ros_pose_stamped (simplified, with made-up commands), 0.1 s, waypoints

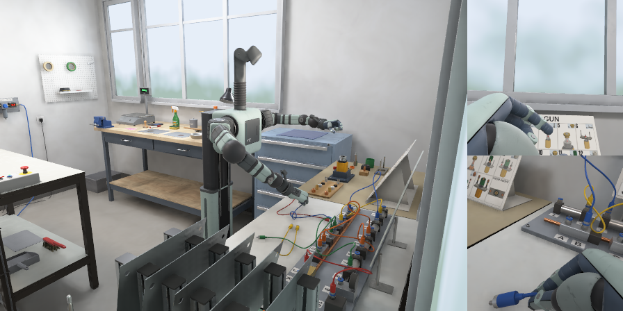R 446 -48 35, -3 62 -78, 100 5 1, 0, tips 11 37 105, 14 43 106, 5 38 53, -8 36 47. L 448 383 316, 55 -72 -41, -82 -36 -45, 16, tips 13 -19 104, 13 -60 105, 5 -36 62, -8 -33 56. Base. Camera 983 -1405 632, -55 80 -25, 82 57 -1
right_pose: {position: {x: 0.4457, y: -0.0480, z: 0.0346}, orientation: {x: -0.649, y: -0.686, z: -0.230, w: 0.235}}
right_gripper: {position: 0.0000}
right_thumb: {thumb_x: 0.0112, thumb_y: 0.0370, thumb_z: 0.1052}
right_index: {index_x: 0.0139, index_y: 0.0431, index_z: 0.1055}
right_middle: {middle_x: 0.0051, middle_y: 0.0376, middle_z: 0.0534}
right_ring: {ring_x: -0.0084, ring_y: 0.0360, ring_z: 0.0469}
left_pose: {position: {x: 0.4483, y: 0.3834, z: 0.3157}, orientation: {x: 0.632, y: -0.554, z: 0.530, w: 0.108}}
left_gripper: {position: 0.0162}
left_thumb: {thumb_x: 0.0128, thumb_y: -0.0192, thumb_z: 0.1042}
left_index: {index_x: 0.0130, index_y: -0.0595, index_z: 0.1053}
left_middle: {middle_x: 0.0052, middle_y: -0.0364, middle_z: 0.0623}
left_ring: {ring_x: -0.0083, ring_y: -0.0334, ring_z: 0.0558}
base: {forward: 0.0000, left: 0.0000, turn_left: 0.000}

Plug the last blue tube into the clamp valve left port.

right_pose: {position: {x: 0.4474, y: -0.0540, z: 0.0166}, orientation: {x: -0.649, y: -0.686, z: -0.230, w: 0.234}}
right_thumb: {thumb_x: 0.0155, thumb_y: 0.0623, thumb_z: 0.0944}
right_index: {index_x: 0.0191, index_y: 0.0195, index_z: 0.0936}
right_middle: {middle_x: 0.0051, middle_y: 0.0374, middle_z: 0.0528}
right_ring: {ring_x: -0.0083, ring_y: 0.0360, ring_z: 0.0468}
left_pose: {position: {x: 0.4485, y: 0.3828, z: 0.3157}, orientation: {x: 0.632, y: -0.555, z: 0.530, w: 0.108}}
left_gripper: {position: 0.0173}
left_thumb: {thumb_x: 0.0130, thumb_y: -0.0192, thumb_z: 0.1042}
left_index: {index_x: 0.0129, index_y: -0.0596, index_z: 0.1053}
left_middle: {middle_x: 0.0052, middle_y: -0.0365, middle_z: 0.0619}
left_ring: {ring_x: -0.0083, ring_y: -0.0333, ring_z: 0.0558}
base: {forward: 0.0000, left: -0.0004, turn_left: 0.000}
